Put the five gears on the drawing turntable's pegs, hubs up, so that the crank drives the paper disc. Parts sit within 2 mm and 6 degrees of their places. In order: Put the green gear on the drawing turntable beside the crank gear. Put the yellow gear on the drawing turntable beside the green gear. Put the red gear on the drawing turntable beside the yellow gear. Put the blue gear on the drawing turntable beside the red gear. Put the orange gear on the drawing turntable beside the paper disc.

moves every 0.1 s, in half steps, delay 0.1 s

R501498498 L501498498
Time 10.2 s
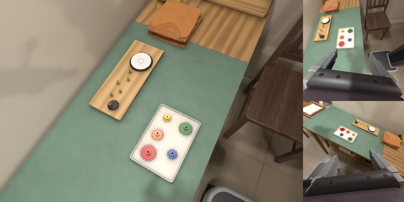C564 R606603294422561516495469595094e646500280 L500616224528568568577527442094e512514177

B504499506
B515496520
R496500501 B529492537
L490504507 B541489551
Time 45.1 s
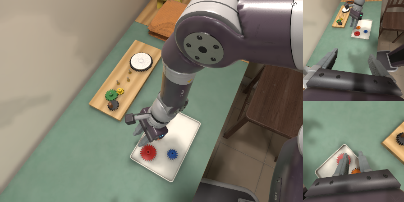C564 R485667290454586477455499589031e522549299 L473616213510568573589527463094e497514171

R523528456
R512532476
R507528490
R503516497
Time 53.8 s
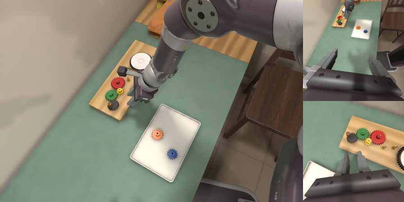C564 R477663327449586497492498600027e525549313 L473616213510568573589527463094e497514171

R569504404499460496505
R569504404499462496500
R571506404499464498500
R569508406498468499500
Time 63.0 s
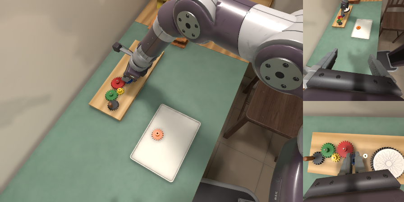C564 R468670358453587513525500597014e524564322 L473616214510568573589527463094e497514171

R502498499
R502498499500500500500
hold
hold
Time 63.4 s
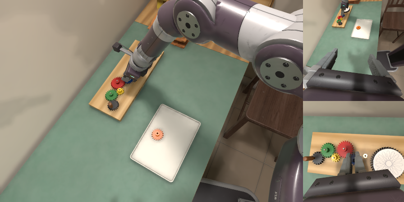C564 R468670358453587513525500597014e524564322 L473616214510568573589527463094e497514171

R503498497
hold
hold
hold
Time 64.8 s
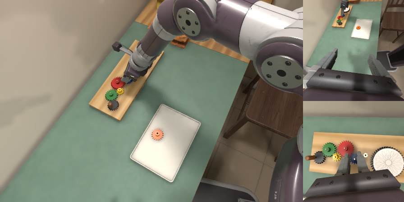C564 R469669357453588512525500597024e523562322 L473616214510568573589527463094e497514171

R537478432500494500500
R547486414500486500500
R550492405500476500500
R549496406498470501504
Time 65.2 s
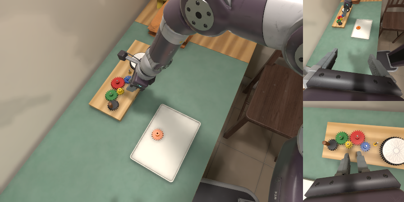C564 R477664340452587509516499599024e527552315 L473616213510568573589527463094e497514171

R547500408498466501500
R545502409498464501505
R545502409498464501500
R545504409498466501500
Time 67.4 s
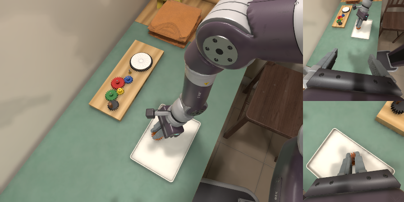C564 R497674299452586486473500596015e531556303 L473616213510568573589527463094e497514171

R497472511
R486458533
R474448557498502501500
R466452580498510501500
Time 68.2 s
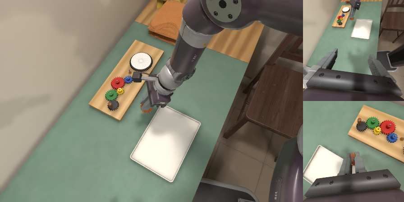C564 R487661324450586492487502599015e532545312 L473616214510568573589527463094e497514171

R457490601502530499500
R456494602502528501500
R457498601502524501500
R460502594502518501500
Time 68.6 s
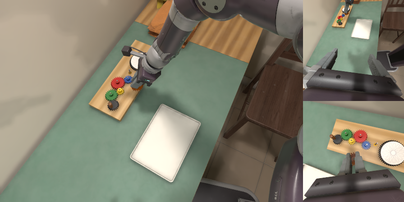C564 R478659347450586502507501600015e530548320 L473616213509568573589527463094e497514171

R465506582501510502500
R471508566501506502500
R477510550
R484508531
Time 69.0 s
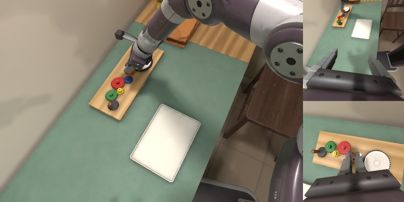C564 R471661364450587506514502599015e528557326 L473616214509568573589527463094e497514171

R492506517502500501500
R497502505
hold
R501496498
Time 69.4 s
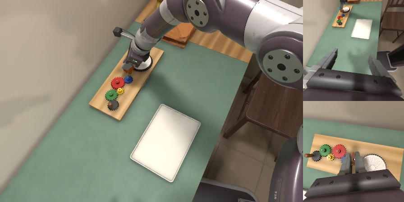C564 R470663367450586507514501599015e528562327 L473616214510568573589527463094e497514171

hold
R501498498
R503502497500496500500
R503504497501494502500
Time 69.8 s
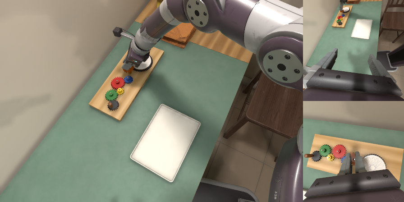C564 R470663367450586506514501599015e528562327 L473616214510568573589527463094e497514171

R504504499
R504506499
R501506498
R501506498
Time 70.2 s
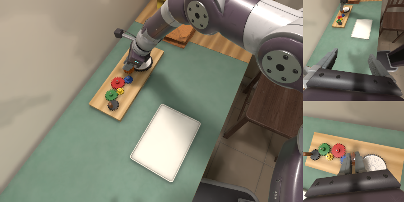C564 R470665368449586505511501599015e529564328 L473616214510568573589527463094e497514171

R501508498
R501510498
R501508498
R501508498
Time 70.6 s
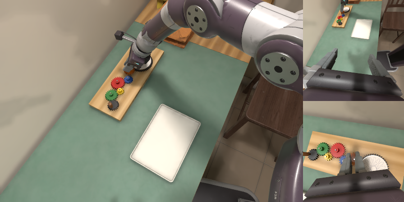C564 R470667367449586505511501599015e529566328 L473616214510568573589527463094e497514171

R501508498
R501506498
R501506498
R501508498
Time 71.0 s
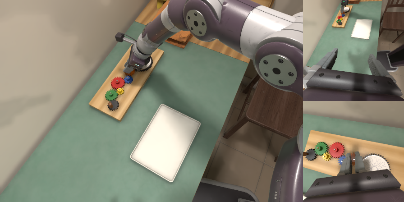C564 R470669367449586505511501599015e529568328 L473616214510568573589527463094e497514171

R501506498
R501504498
hold
hold
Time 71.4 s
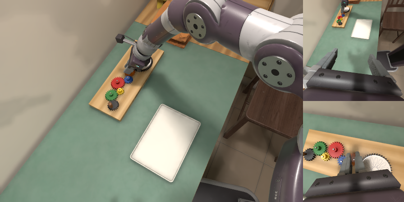C564 R470670367449586505511501599015e529570328 L473616214510568573589527463094e497514171

hold
R502498499
hold
hold
hold
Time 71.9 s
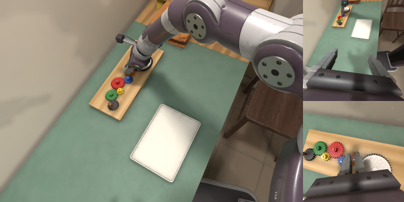C564 R470670368449586505511501599015e529570328 L473616213510568573589527463094e497514171

R501498498500500500510
hold
hold
hold
hold
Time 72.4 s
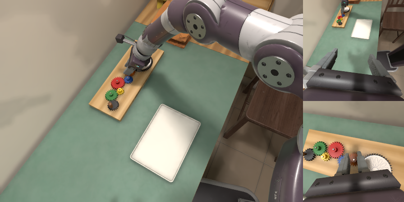C564 R470670368449586505511501599025e529570328 L473616214510568573589527463094e497514171

R501486498
R503474497500500500504
R512454484
R526438468500500500540
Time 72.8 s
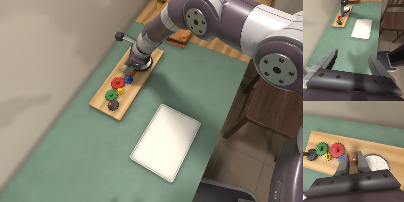C564 R471665366449586505512501599029e529564328 L473616214510568573589527463094e497514171

R539430452499500498540
R547432439499500498522
R546442442
R540454451499498498500
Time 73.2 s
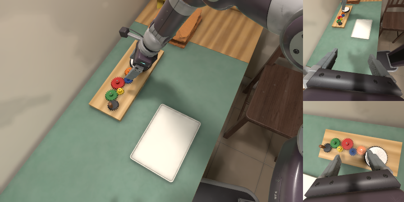C564 R478653357449586506512500599080e531548325 L473616214510568573589527463094e497514171

R530468465
R518480476
R511490487
hold
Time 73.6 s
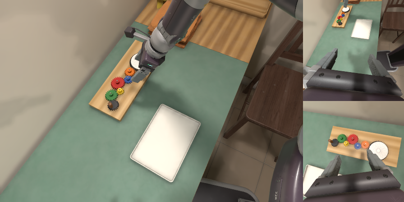C564 R483647351449586506511500599080e534537321 L473616214510568573589527463094e497514171

hold
hold
hold
hold
R501498496
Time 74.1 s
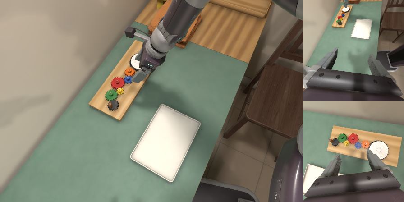C564 R483647350450586505511501599080e534537321 L473616214510568573589527463094e497514171

hold
R503496497
hold
hold
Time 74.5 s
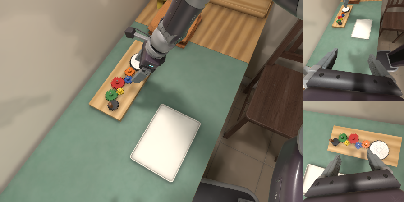C564 R483646350450586505511500599080e534537321 L473616214510568573589527463094e497514171

hold
hold
hold
hold
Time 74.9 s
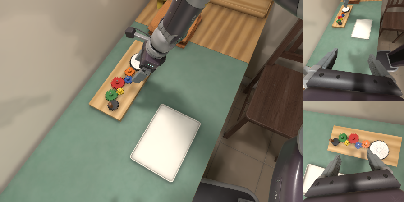C564 R483646350450586505511501599080e534537321 L473616214510568573589527463094e497514171

hold
hold
hold
hold
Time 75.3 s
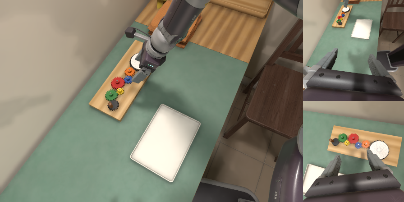C564 R483646350450586505511501599080e534537321 L473616214510568573589527463094e497514171

done
